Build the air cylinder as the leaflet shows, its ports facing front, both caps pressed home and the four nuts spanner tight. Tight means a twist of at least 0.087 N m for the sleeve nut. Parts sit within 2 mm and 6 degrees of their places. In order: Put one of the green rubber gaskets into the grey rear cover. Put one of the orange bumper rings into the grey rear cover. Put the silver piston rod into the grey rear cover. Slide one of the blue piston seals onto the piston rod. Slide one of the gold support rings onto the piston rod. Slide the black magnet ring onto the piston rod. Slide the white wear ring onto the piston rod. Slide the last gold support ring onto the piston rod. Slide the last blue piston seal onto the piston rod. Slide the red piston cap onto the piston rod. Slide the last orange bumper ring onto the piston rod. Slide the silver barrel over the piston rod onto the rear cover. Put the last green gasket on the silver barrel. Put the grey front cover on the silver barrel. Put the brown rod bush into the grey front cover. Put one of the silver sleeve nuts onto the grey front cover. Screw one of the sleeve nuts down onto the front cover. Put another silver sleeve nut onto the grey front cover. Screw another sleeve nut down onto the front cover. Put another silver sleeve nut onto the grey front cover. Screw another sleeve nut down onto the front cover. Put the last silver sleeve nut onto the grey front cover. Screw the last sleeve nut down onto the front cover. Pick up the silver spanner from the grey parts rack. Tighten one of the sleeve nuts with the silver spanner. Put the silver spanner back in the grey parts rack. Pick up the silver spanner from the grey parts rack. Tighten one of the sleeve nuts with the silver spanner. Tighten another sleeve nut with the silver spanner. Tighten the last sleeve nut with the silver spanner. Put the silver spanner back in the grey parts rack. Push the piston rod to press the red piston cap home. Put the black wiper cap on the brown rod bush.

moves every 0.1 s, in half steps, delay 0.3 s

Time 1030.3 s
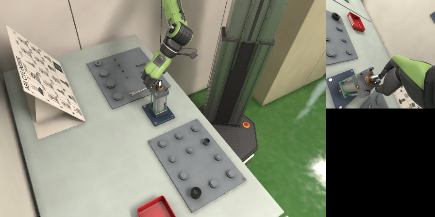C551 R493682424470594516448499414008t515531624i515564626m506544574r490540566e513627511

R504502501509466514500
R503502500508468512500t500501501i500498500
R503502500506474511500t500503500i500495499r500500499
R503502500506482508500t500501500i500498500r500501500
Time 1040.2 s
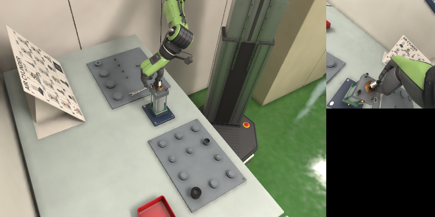C551 R493682424494599509408498460008t515531624i515563626m507543573r490540565e515631505

R501498499507474507500
R501500499509468508500
R504500498509466508500m499500501
R504502498510466509500
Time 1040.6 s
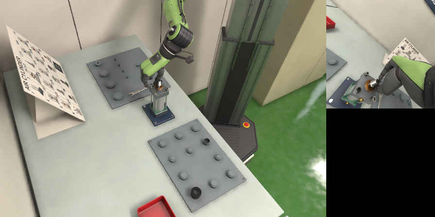C551 R493682424491599511413498450008t515530624i515563626m507543573r490540566e515630506

R504500498510466509500m500500501
R503500500510466509500
R503500500510466509500
R503502500509466511500
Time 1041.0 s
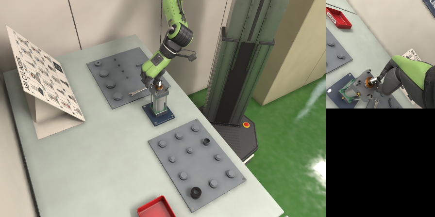C551 R493682424481597515429498430008t515530624i515563626m506543574r490540566e514629508

R506502500509466511500
R506502500509466511500
R506500500509468511500
R503500500511468512500
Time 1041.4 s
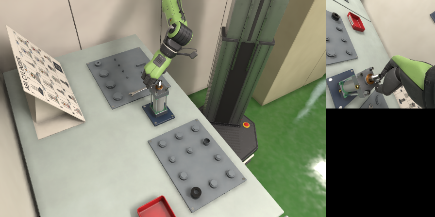C551 R493682424470594516448499414008t515530624i515563626m506543574r490540566e513627511

R503502500509468514500
R504502501508468512500i500498499
R504502501506474511500t500504499i501494498m500500499
R503502503506480508500t500502500i500499500m500501500
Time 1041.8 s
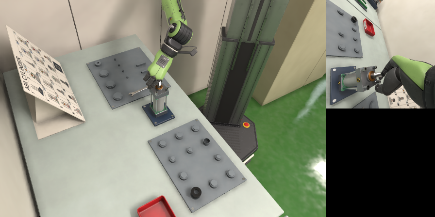C551 R493682424458590515470502405008t515530624i515563626m506543574r490540566e512626513

R501502501t500503499i500497499
R500500500501496501500t501506498i501493498m500500497r500500498
R501500499t500499501i500501501m500499500r500500501
Rt499500501i499504501r500500501
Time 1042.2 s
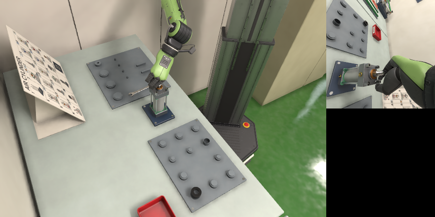C551 R493682424451587511484504401004t515533624i516560625m506544574r490540566e511625515

R501500501i500499500m500500501r500500501
Rt501508498i502491498m500500498r500500498
Rt501512496i502487496m500500497r500500497
Rt501500500i500501500m500500501r500500501
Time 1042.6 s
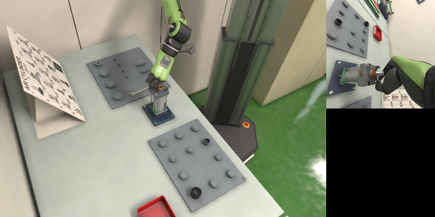C551 R493682424451586511485504401003t515534624i515561625m506543574r490540566e511625514

Rt500504499i500497499m500500501r500500501
Rt501509497i501492497m500500498r500501498
Rt501511497i502489496r500500497
R500500500499504499500i502489496m500500497r500500497
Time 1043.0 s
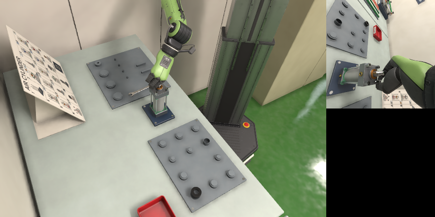C551 R493682424451587511485504401000t515536624i516559625m507543573r490540565e511625515

R499500499497512495500m500500497r500500497
R499498499494520492500m500500497
R499498499492526490500m500500497r500500497
R499498499492532488500
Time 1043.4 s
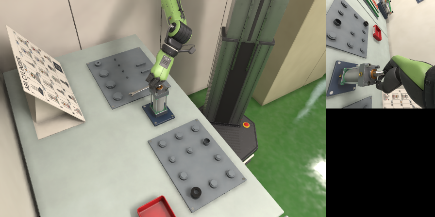C551 R493682424453587512481503402000t515537624i516558625m507543569r490541561e511625514

R497498500491534486500m500500497r500501497
R497498500489534488500
R497498500491532489500
R497498500491532489500m500501498r499501499
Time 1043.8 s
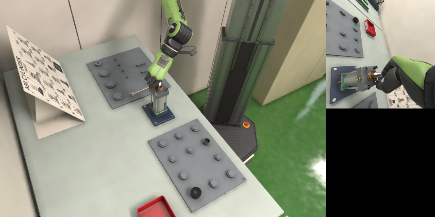C551 R493682424464592516461500408000t515537624i516558625m507543566r490541558e512626512

R497498500491534489500
R497498500490534491500
R497498500490534491500
R499498501490534491500
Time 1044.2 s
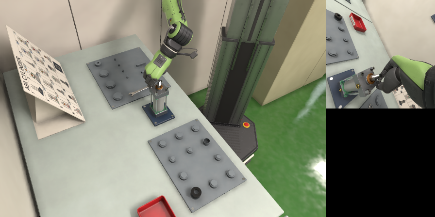C551 R493682424474595516442498418000t515537624i516558625m507544563r490542556e513628510

R499500501491534492500
R497500503491534492500
R497500503490536493500
R499500501490532493500
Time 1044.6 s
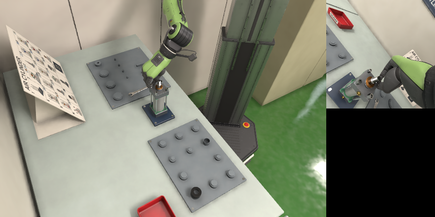C551 R493682424486598514422498438000t515538624i516558625m507544563r489543556e514629507

R499500501493526496500
R499500501497516497500t501505498i501495498
R500500500499508499500t501500500i500499500
Rt500499500i500501500
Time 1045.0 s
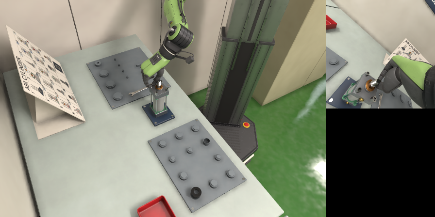C551 R493682424493599510411498455000t515538624i516558625m507544563r489543556e515630505

Rt500497500i500503500
Rt500497500
hold
Rt500497500i499501500m500499503r500499503
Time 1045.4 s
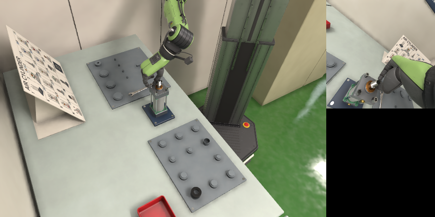C551 R493682424495599509408499460002t514535624i516560625m507544563r489543556e515631504

Rt500497500i499501500m500499507r501498506
R500498500501496501500i499502501m500499508r501498507
R500498500503488503500t501498501r500499506
R501498501506478505500m499500505r500500504
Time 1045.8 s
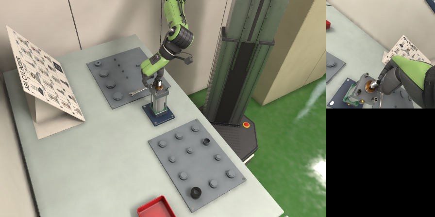C551 R493682424495599509408499460006t514532624i516562625m507543566r490541559e515631504

R503500500507470507500m499500502
R504500498509466508500m500500502r500500501
R504500498509466508500m500501501
R503500497510466509500
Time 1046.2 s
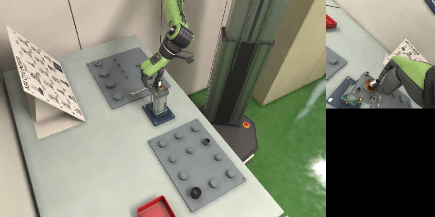C551 R493682425490599512415498448008t515530625i515564626m506543573r490540565e514630506

R503500497510466509500
R504502498510466509500
R503502500510466509500
R503500500509466511500
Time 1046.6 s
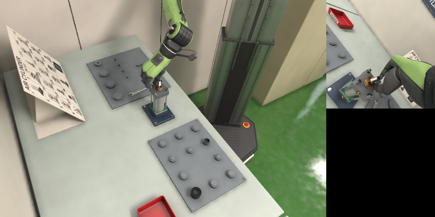C551 R493682424480597516431497428009t515530625i515564626m506544574r490540566e513629508

R506500500509466511500
R506502500509468511500
R504502498509468511500
R503502500511466512500
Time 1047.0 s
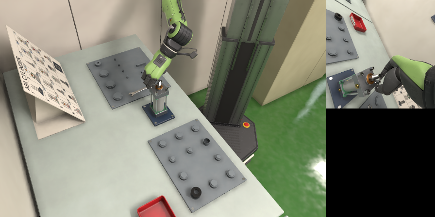C551 R493682424469594516451499413009t515530625i515564626m506544574r490540566e513627511

R504500501509466514500
R504500501508470512500t500502500i500498500
R503502503506478508500
R503502503503486505500
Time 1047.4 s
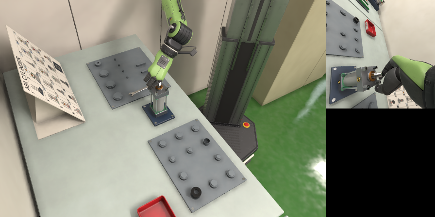C551 R493682424458590515470502405009t515530625i515564626m506544574r490540566e512626513

hold
R501500499501498501500
hold
Rt500502499i501497499
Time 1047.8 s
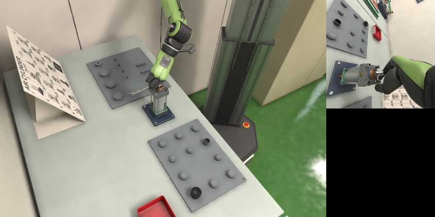C551 R493682424451587511484504401006t515532625i515562626m506544574r490540566e511625515

Rt500506498i501493498m500500499r500500499
Rt499503500i500496500m500500501r500500501
Rt500501500i500499500m500500501r500500501
Rt501505498i501495498m500500498r500500499
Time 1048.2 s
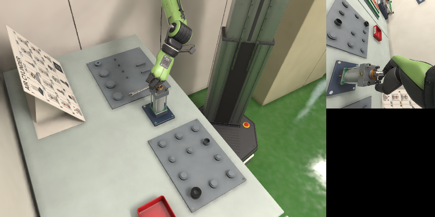C551 R493682424451586512485504401004t515533624i516560625m506544574r490540566e512625514

Rt502511496i502490496r500500497
R500500500499504499500m500500497
R500500500497510495500t501510497i502490497m500500497r500500497
R499500499494520492500m500500497r500500497
R497498500492528490500m500500497
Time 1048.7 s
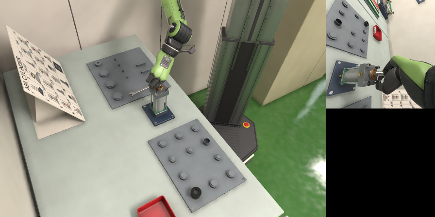C551 R493682424452587512484504401000t516536623i516557625m506544572r490540564e512625514

R497498500492532488500t501511497i501490496m500500497r500500497
R497500500491532486500
R497500500489534488500t501510497m500500497r500501497
R497498500491534489500
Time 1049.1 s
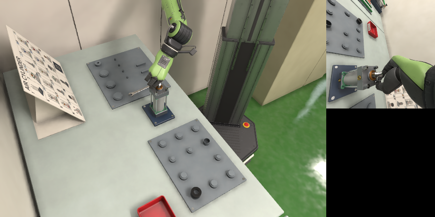C551 R493682424460591515466501406000t515536623i517557625m506544568r490540560e512626513

R497500500491534489500t502510497m500500497r500501498
R497500500491534489500
R497500503490534491500
R497500503490534491500t503510497m500501499r500501499
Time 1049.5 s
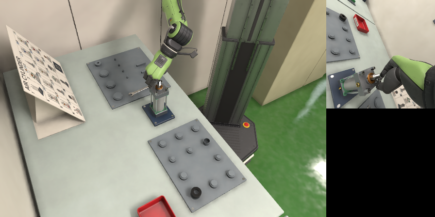C551 R493682424472595517445498417000t515537624i517557625m506544565r490541557e513628510

R496500502491534492500
R496500502491534492500
R497500503491534492500
R499500501490534493500
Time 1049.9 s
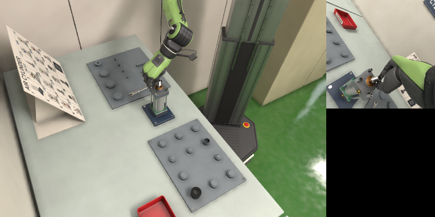C551 R493682424483597515426498433000t515537624i517557625m506545563r490542556e514629508

R499500501490532493500
R499500501491526495500
R499500501496516496500t500504498i500494498
R500500500499508499500t500499500i500499500
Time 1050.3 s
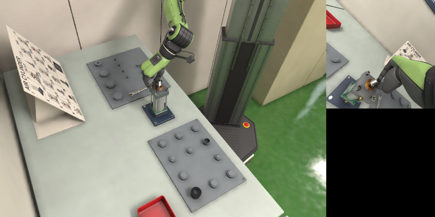C551 R493682424492599511412498453000t516537624i517558625m506545563r490543556e515631505

Rt500499500i500501500
Rt500498500i500503500
Rt500498500
Ri500502500
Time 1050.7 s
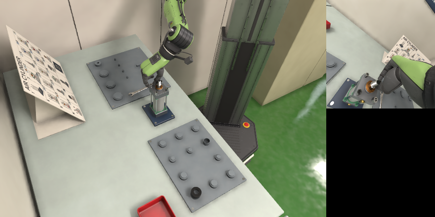C551 R493682424495599509408499461001t516536624i516559625m506545563r490543556e515631504

Rt500497500m500500502r500499502
Ri499502500m500501504r500499505
Rt500497501m500500505r500498506
Rm500500506r500499506
Rm500499505
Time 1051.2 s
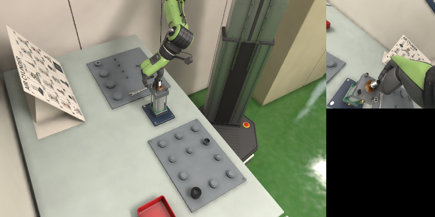C551 R493682424495599509408499461005t515533624i516561625m506545563r490542556e515631505

Rm500499504r500500503
Rm499499503
hold
Rr500500501
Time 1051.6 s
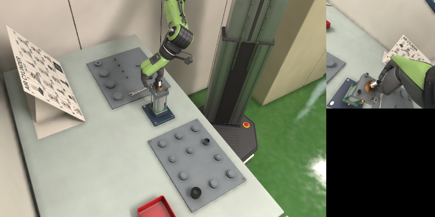C551 R493682424495599509408499460008t515530624i516563625m507545571r490541564e515631505

R501500501501498501500m500500501
R501498501503490503500
R501498499504482504500
R501498499506474505500
R503500497509468508500
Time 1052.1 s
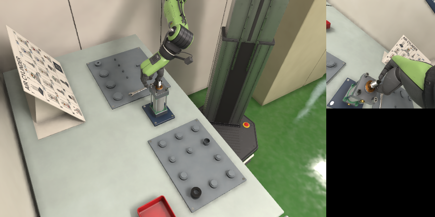C551 R493682424494599510409499459008t515530624i515563625m506544574r490540566e515631505

R503500500512466508500
R503500500510466509500
R504500498509466508500
R504502498510466509500
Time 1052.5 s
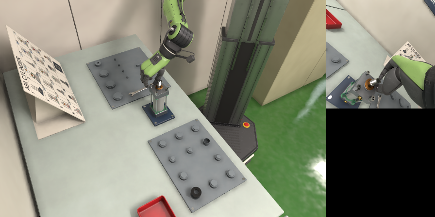C551 R493682424487598513419498442008t515530624i515563625m506544574r490540566e514630507

R504502498510466509500
R504500498509466511500
R503500500509466511500
R503502500509466511500
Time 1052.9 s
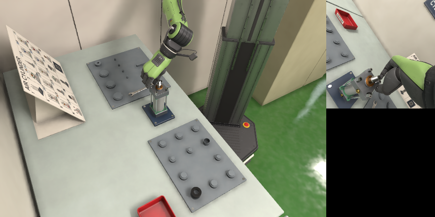C551 R493682424477596517436498423008t515530624i515563625m506544574r490540566e513628509

R504502501509468511500
R504500501509468511500
R504502501509466514500
R503502500509468514500t500501500
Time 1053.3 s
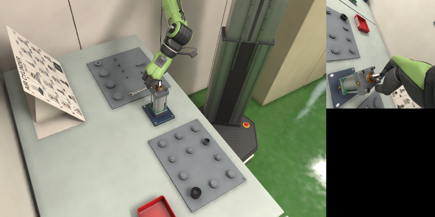C551 R493682424466593516457499410008t515530624i515563625m506544574r490540566e512627512

R503502500508474510500t500505499i500497500m500500499
R504502501505482507500t500501500i500498501m500499500
Rt500505499i500497499
R501500499501496501500t500499500i500501500m500500501
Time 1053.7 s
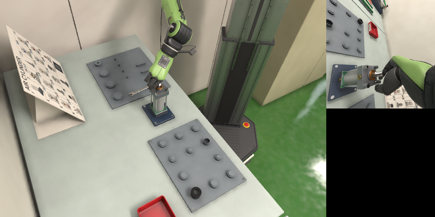C551 R493682424455588513476503403008t515531624i515563625m506544574r490540566e512625514

Ri500499500
R500500500500500500500t499503501i500497501
Rt500503500
Rt500501500i500498500
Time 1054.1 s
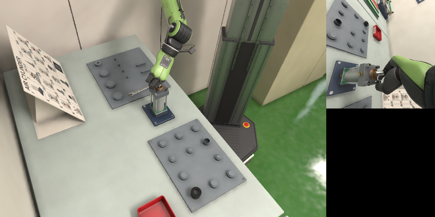C551 R493682424451587511485504401002t515534624i516560625m506543574r490540566e511625514

Rt500505498i501493498m500500498r500500499
Rt501510497i502489496m500500497r500500497
Rt501512496i502487495m500500497
R500500500499506499500m500500497r500500497
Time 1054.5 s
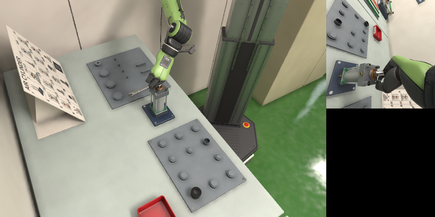C551 R493682424451586511485504401001t515535624i516559626m506544575r490540566e511625514

R500500500497512495500t501512496m500500497r500500497
R500498500494520492500i502488496m500500497
R499498499491528489500m500500497r500500497
R499498499492532488500t502512496m500500497
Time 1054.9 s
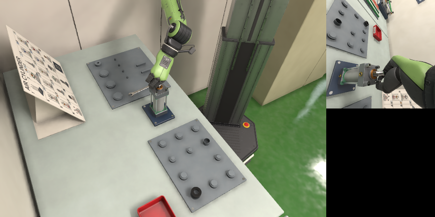C551 R493682424452587512483504401000t515536624i516557625m506544571r490540563e512625514

R497498500492534488500m500500497r500501497
R497498500491534489500
R497498500489534488500t502511497i502488496m500500497r500501498
R499498501489534488500
